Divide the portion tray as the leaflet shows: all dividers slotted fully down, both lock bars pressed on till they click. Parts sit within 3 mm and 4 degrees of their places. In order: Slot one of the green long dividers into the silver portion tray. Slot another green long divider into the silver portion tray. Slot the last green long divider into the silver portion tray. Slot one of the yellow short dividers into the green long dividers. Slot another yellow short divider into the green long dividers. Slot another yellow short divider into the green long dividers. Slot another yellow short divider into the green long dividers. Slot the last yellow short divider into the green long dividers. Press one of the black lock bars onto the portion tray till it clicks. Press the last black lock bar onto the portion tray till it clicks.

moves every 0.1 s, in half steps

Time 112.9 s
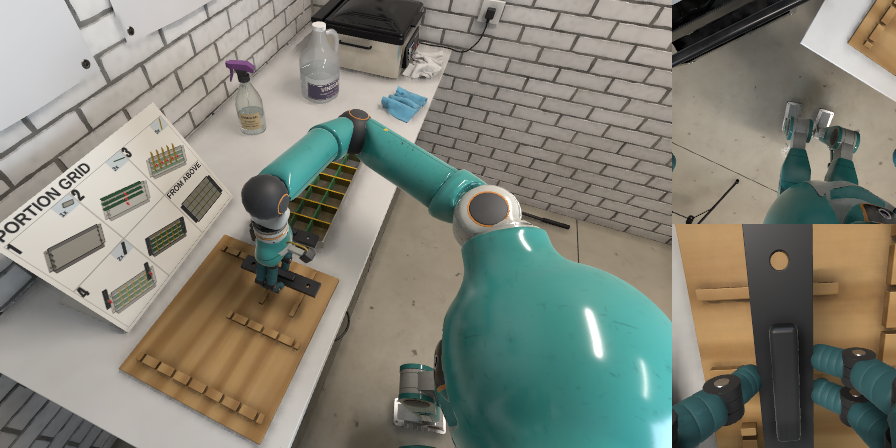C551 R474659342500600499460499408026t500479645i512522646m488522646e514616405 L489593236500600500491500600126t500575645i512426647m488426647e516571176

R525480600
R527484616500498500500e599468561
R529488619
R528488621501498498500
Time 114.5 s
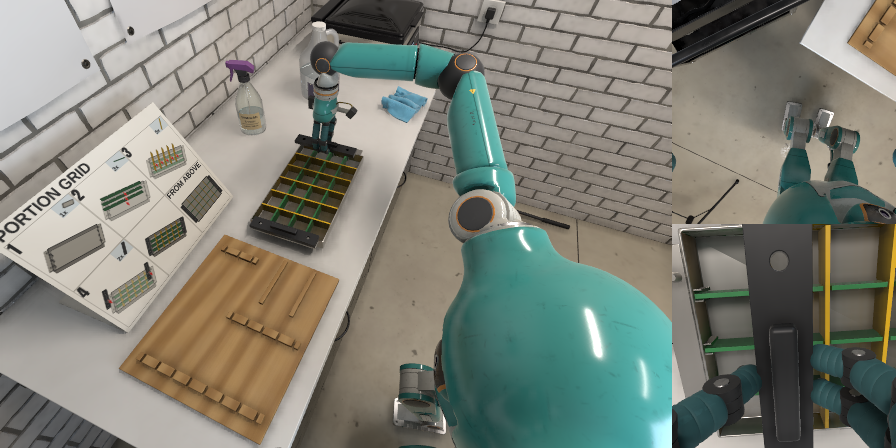C551 R497656444500600497465497406026t500479645i512522646m488522646e568595422 L489593236500600500491500600126t500575645i512426647m488426647e516571176

R509534545
R505532524
R502520508
hold
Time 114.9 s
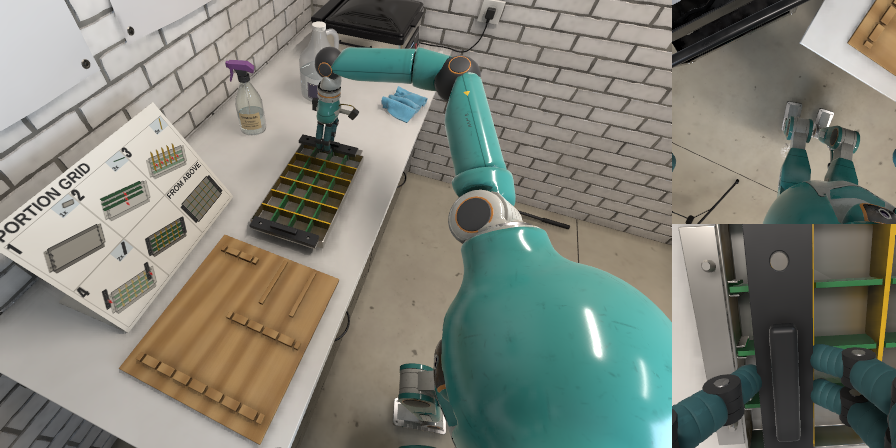C551 R498662451499600497466497406026t500479645i512522646m488522646e567596423 L489593236500600500491500600126t500575645i512426647m488426647e516571176

hold
R500498500
hold
R504500509
R507502520
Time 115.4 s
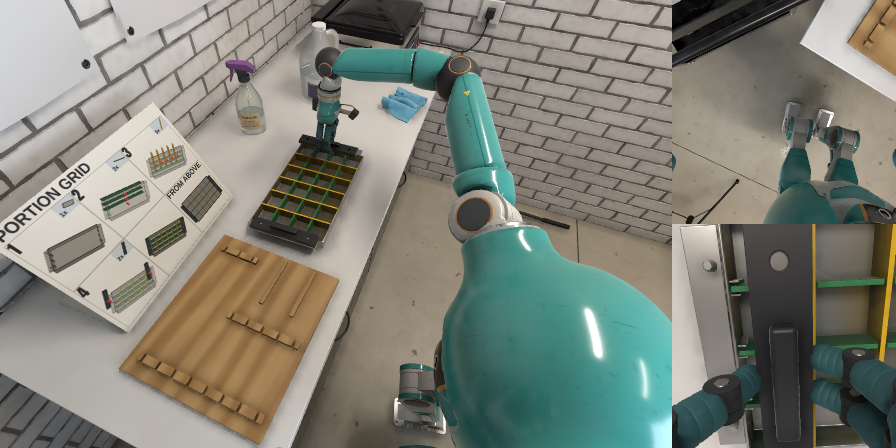C551 R498662451499600498466498406026t500479645i512522646m488522646e567596423 L489593236500600500491500600126t500575645i512426647m488426647e516571176

R511508529
R514512536
R514512536501500498500
R511514529
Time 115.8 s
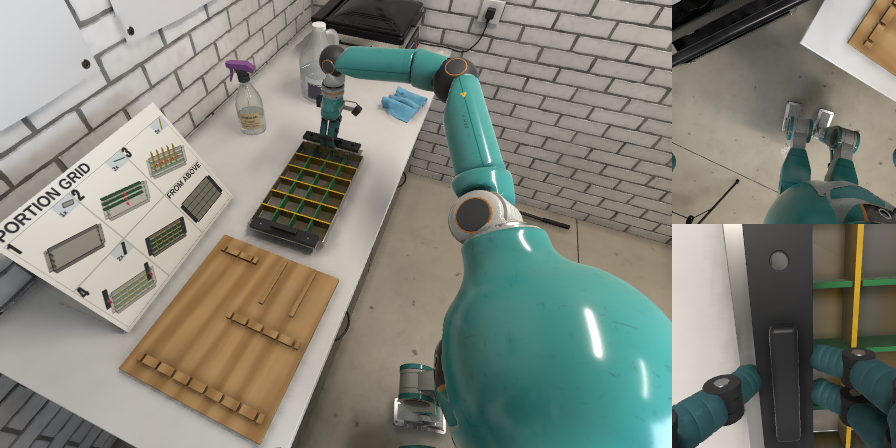C551 R501664459500600498466498406026t500479645i512522646m488522646e566598423 L489593236500600500491500600126t500575645i512426647m488426647e516571176

R507516520
R503512511
R500506504
hold
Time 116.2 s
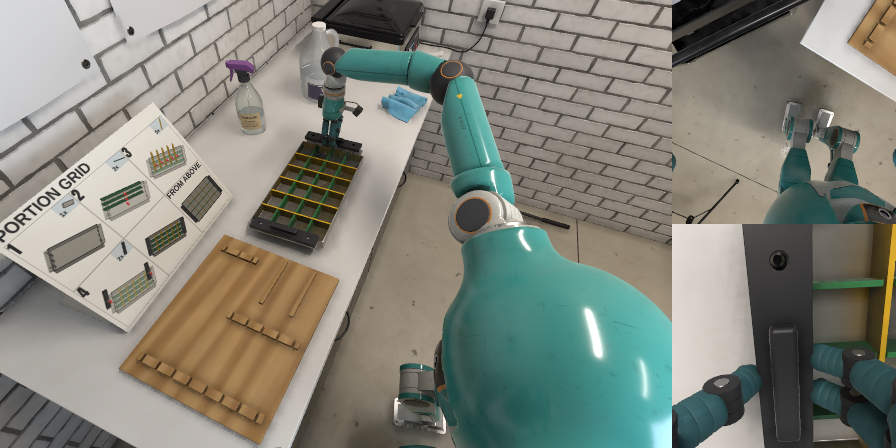C551 R502667462500600498466498406026t500479645i512522646m488522646e565599424 L489593236500600500491500600126t500575645i512426647m488426647e516571176

hold
hold
R503500499
R503504499498500499500
R503508499
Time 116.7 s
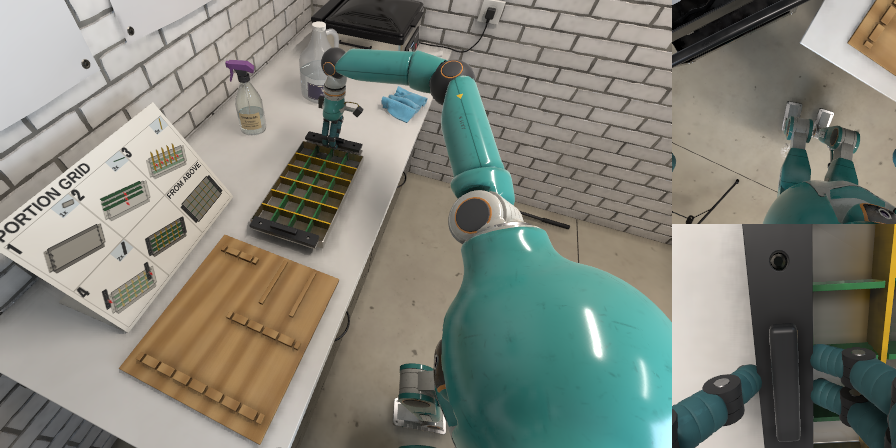C551 R502668462500600498466498406026t500479645i512522646m488522646e565599424 L489593236500600500491500600126t500575645i512426647m488426647e516571176

R501510498
R500510500
R500510500
R500512500
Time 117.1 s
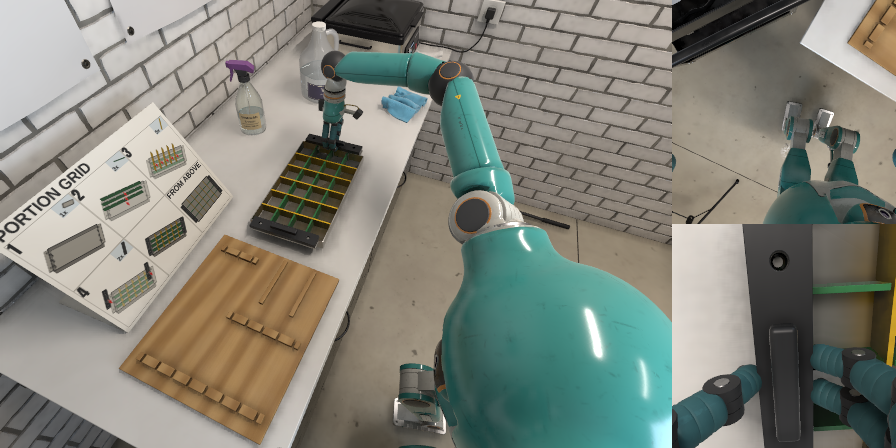C551 R502670461501600497466498406026t500479645i512522646m488522646e565600424 L489593236500600500491500600126t500575645i512426647m488426647e516571176

R500512500
R500512500
R500514500
R500518500
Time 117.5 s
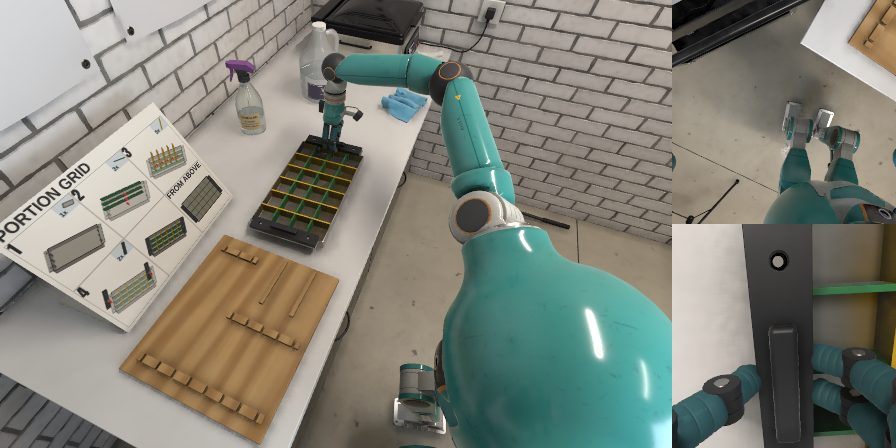C551 R502671461500600497466498406026t500479645i512522646m488522646e564600424 L490593236500600500491500600126t500575645i512426647m488426647e516571176

R500522500
R498526499
R498530499t500529486i500478492m500477492
R498502503500500500500
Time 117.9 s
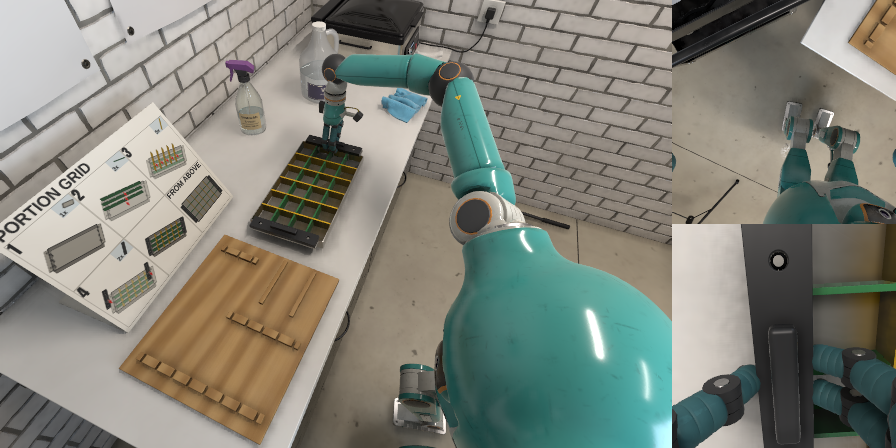C551 R502671462500600498465498406025t500479645i512522646m488522646e564600424 L490593235500600500491500600126t500575645i512426647m488426647e516571176

R499502502
hold
hold
hold
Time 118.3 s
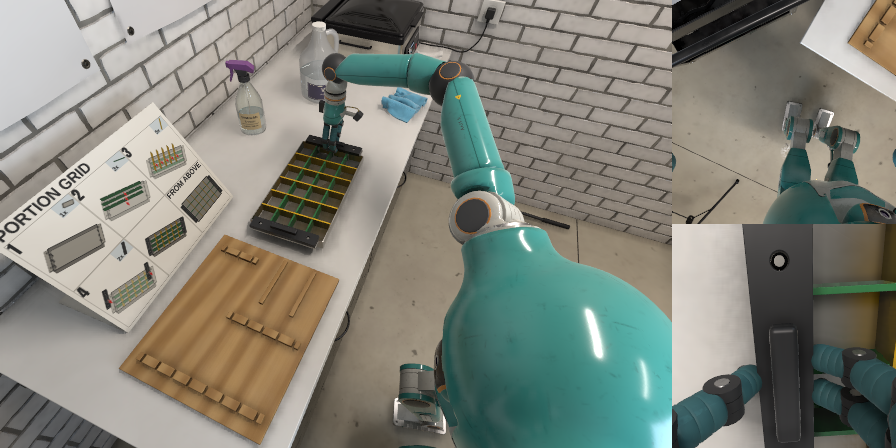C551 R502671462500600498466498406026t500479645i512522646m488522646e565600424 L489593236500600500491500600126t500575645i512426647m488426647e516571176

hold
R498504499
R498500499498500499500
R498494499
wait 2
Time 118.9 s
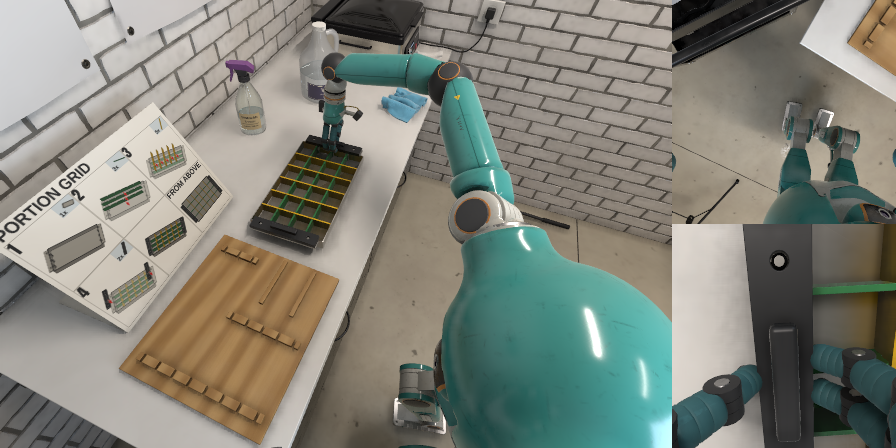C551 R502671462500600497466497406026t500479645i512522646m488522646e564600424 L489593236500600500491500600126t500575645i512426647m488426647e516571176

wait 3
Rt500515494i500488496m500488496
R500498500t500499500i500499500m500499500
R500496500t500499500i500501500m500501500
R500492500t500498500i500503500m500503500
R501480498501500498500t500498500i500504500m500504500
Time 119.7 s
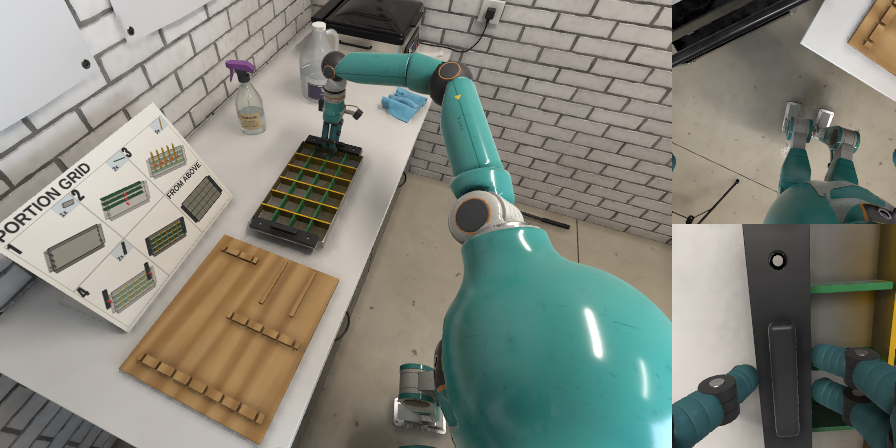C551 R502670462500600497466497406031t500476645i512524647m488524647e564600424 L489593236500600500491500600126t500575645i512426647m488426647e516571176

R502466497t500494500i500506500m500506500
R504448493503500499500t500494500
R510432487t500495500
R518416473
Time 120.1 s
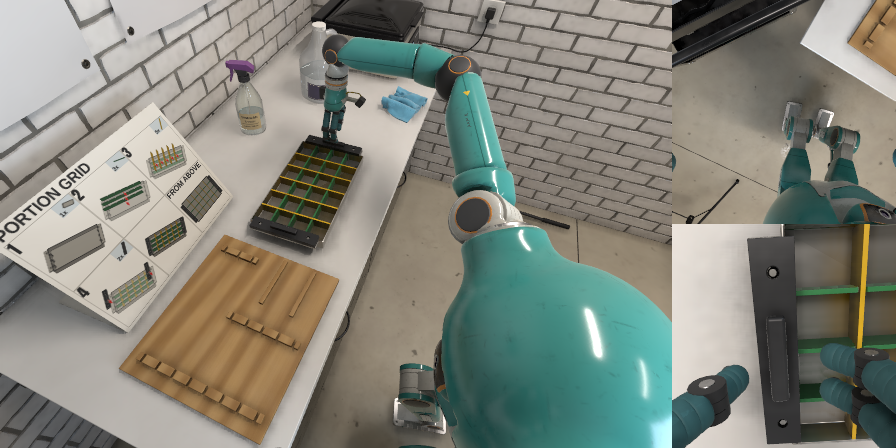C551 R504657459500600498465499406043t500470645i512530647m488530647e567596423 L489593236500600500491500600126t500575645i512426647m488426647e516571176

R524412459
R528424452501500498500
R527442453
R522460462500500500500
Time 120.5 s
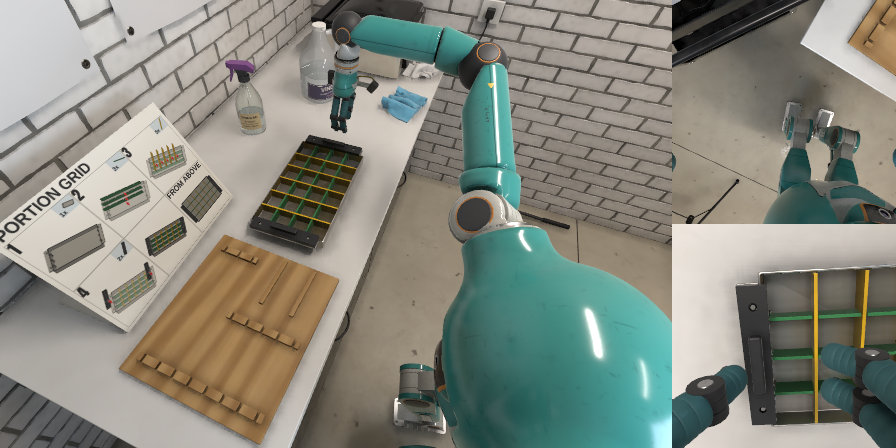C551 R510641449501600500465500406043t500469645i512530647m488530647e576587419 L489593236500600500491500600126t500575645i512426647m488426647e516571176

R517474471500500500500
R509488484
hold
R500500500
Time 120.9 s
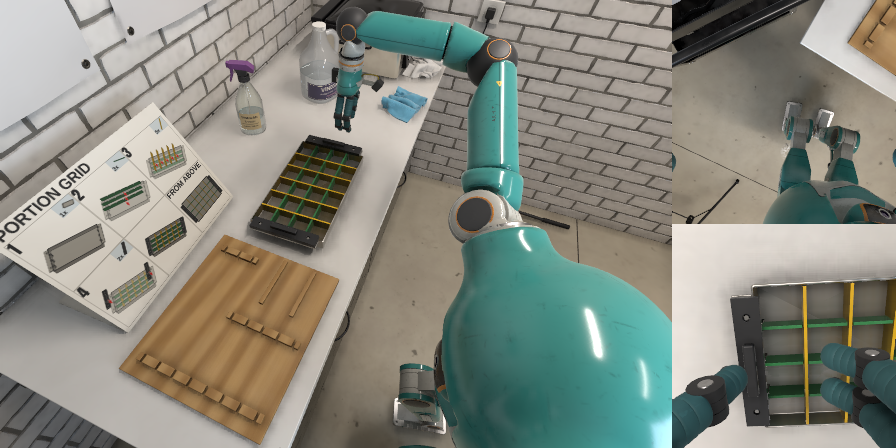C551 R511639447501600500465500406043t500469645i512530647m488530647e580585417 L489593236500600500491500600126t500575645i512426647m488426647e516571176

hold
hold
hold
hold
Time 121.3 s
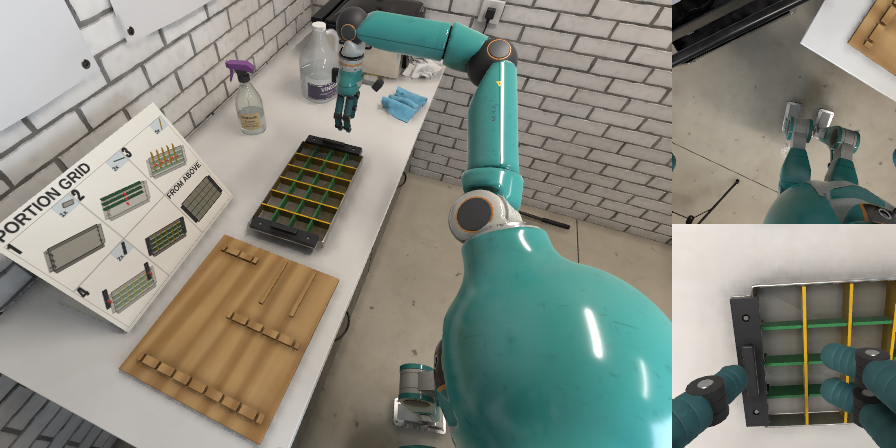C551 R511639446501600499466500406043t500469645i512530647m488530647e580585417 L489593236500600500491500600126t500575645i512426647m488426647e516571176

hold
hold
hold
hold
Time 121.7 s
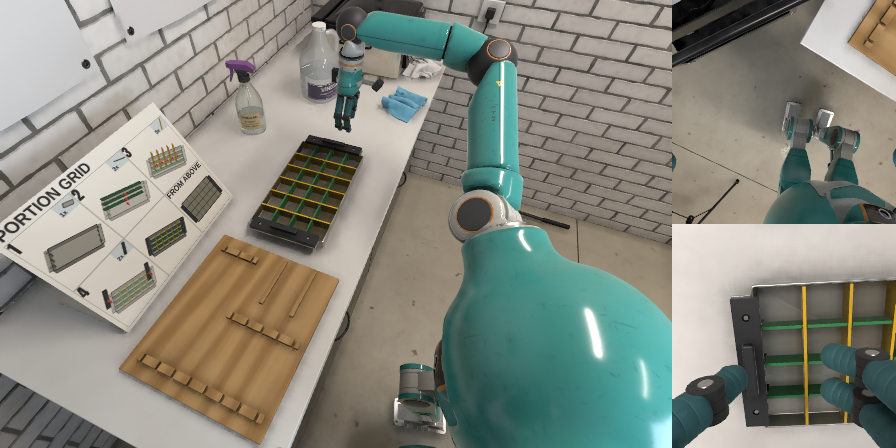C551 R511639446501600499466500406043t500469645i512530647m488530647e580585417 L489593236500600500491500600126t500575645i512426647m488426647e516571176

done
